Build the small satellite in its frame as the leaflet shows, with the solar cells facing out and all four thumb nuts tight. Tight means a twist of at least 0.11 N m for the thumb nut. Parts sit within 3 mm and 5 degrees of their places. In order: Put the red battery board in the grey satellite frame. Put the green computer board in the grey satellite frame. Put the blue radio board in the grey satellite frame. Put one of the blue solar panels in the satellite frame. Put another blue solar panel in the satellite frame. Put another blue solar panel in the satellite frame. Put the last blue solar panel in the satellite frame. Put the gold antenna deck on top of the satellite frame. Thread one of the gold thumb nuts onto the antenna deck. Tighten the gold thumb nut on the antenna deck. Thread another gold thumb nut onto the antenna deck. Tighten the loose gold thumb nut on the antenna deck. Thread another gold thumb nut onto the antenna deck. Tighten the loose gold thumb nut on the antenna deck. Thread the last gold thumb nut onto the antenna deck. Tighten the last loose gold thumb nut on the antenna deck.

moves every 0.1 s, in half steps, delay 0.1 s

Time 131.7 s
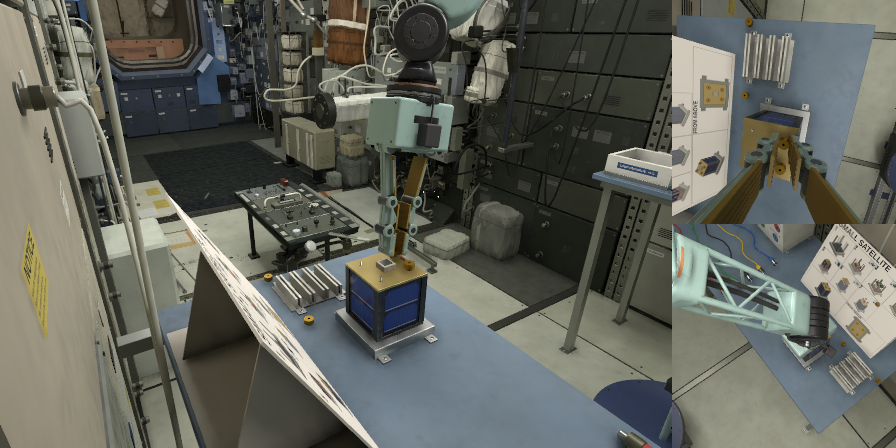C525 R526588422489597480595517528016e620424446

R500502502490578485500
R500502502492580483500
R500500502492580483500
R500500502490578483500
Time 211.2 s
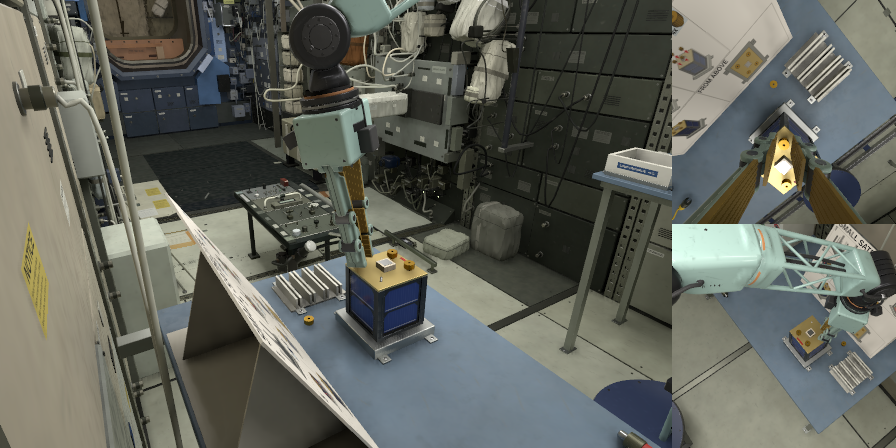C525 R510589415518598495517502598025e599453435

R498500500486422504500
R500500500486422504500
R500500500486422502500
R500500500486422502500
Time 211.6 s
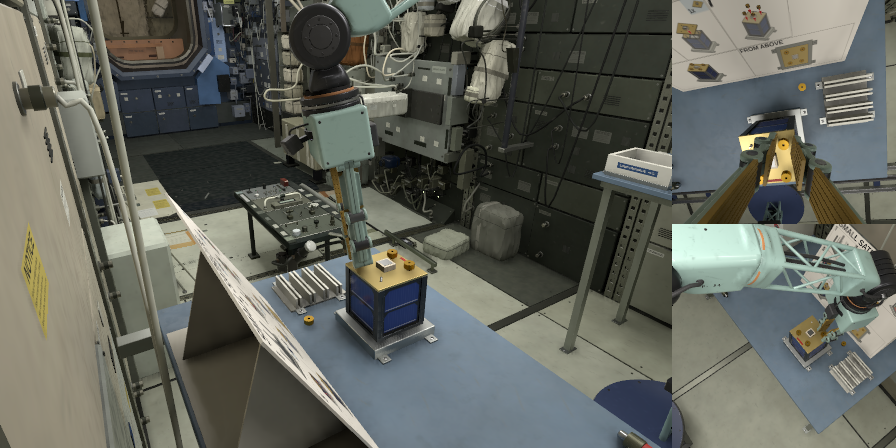C525 R510588415518598496459512590025e599453435

R500502500486422504500
R502500500484422504500
R500500500484422504500
R498500500486422504500
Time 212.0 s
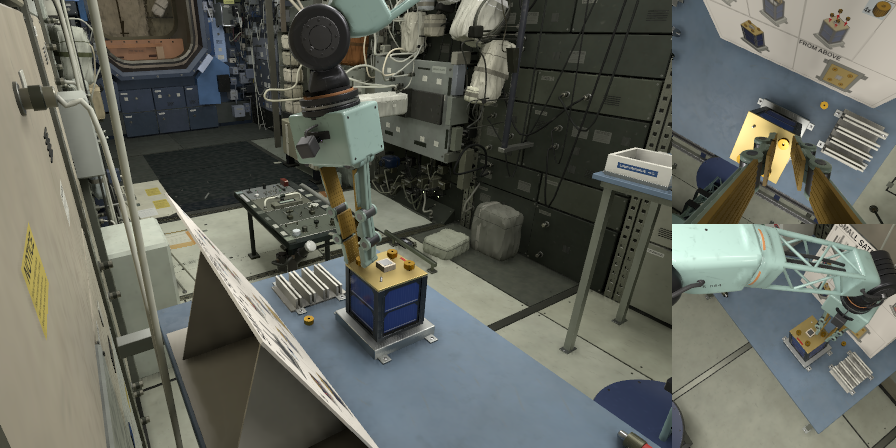C525 R510588415518598495419518556025e599453435

R500500500486422504500
R502500500486424504500
R500502500486424504500
R500502500486428504500
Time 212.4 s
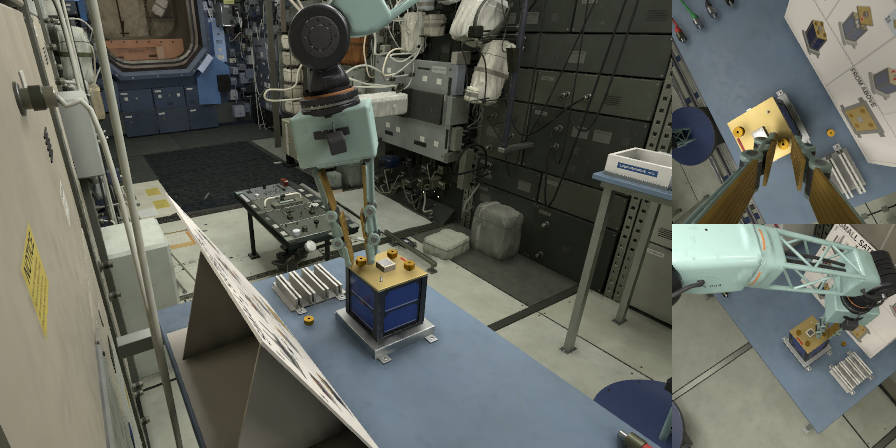C525 R510589415518598495402517491025e599453435

R500500500492454501500
hold
hold
R500502500500502500488
